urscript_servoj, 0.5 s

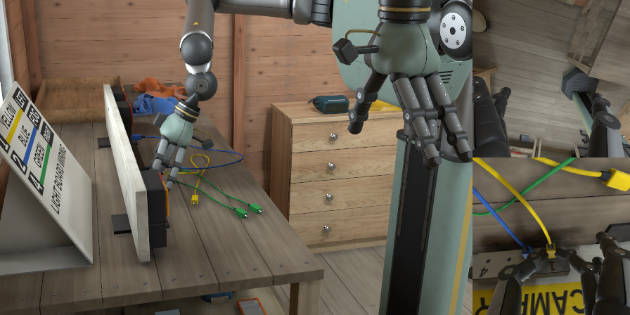R joints 96 45 -116 118 -59 -36 75, 556 -217 55, 50 -4 -86, 13 99 3, 7, tips 0 -13 144, 23 78 145, 0 12 146, -23 77 145. L joints -6 145 -5 108 -53 47 -145, 434 469 325, 0 0 -100, 0 -100 0, 126, tips 0 76 145, 23 -101 130, 0 -74 147, -23 -101 130. Torso joints 731. Base. Camera 889 1014 541, -38 -86 -34, -92 40 1
servoj([1.6735, 0.7891, -2.0281, 2.0571, -1.0323, -0.6212, 1.3033]) # right
rq_move(240) # right
set_thumb([0.000, -0.013, 0.144]) # right
set_index([0.023, 0.078, 0.145]) # right
set_middle([0.000, 0.012, 0.146]) # right
set_ring([-0.023, 0.077, 0.145]) # right
servoj([-0.1134, 2.5389, -0.0892, 1.8881, -0.9297, 0.8144, -2.5271]) # left
rq_move(0) # left
set_thumb([0.000, 0.076, 0.145]) # left
set_index([0.023, -0.101, 0.130]) # left
set_middle([0.000, -0.074, 0.147]) # left
set_ring([-0.023, -0.101, 0.130]) # left
set_torso([0.731])
set_base([0.000, 0.000, 0.0000])

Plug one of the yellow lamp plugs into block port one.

servoj([1.6707, 0.7862, -2.0240, 2.0274, -1.0170, -0.6140, 1.2789]) # right
rq_move(255) # right
set_thumb([0.000, 0.006, 0.134]) # right
set_middle([0.000, -0.020, 0.127]) # right
servoj([-0.1173, 2.5396, -0.0876, 1.8853, -0.9291, 0.8152, -2.5268]) # left
set_index([0.023, -0.103, 0.129]) # left
set_ring([-0.023, -0.103, 0.129]) # left
set_base([0.000, 0.000, 0.0001])
